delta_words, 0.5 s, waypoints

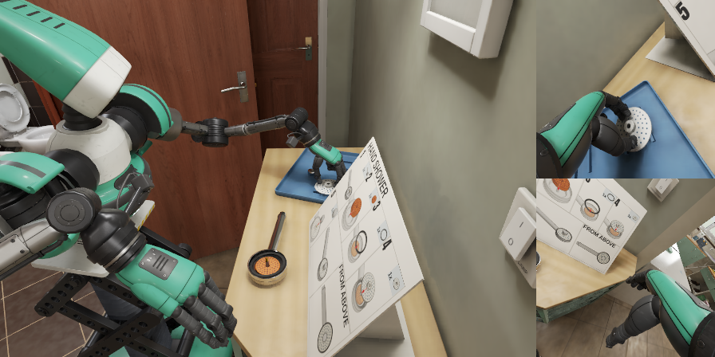R -144 420 305, 0 100 0, 97 0 -26, 96, tips 15 -12 123, 21 106 124, 4 106 125, -13 107 122, -28 104 102. L 145 578 880, -1 100 0, -92 -1 38, 36, tips 15 -21 125, 23 -73 126, 7 -72 125, -10 -40 66, -21 -39 60. Base. Camera 611, -4 53 85, 100 8 0

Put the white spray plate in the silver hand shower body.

Rt500500500 L down 3 near 1 open 1t500500500i500500500m500500500r500500499l500500500 B500500500
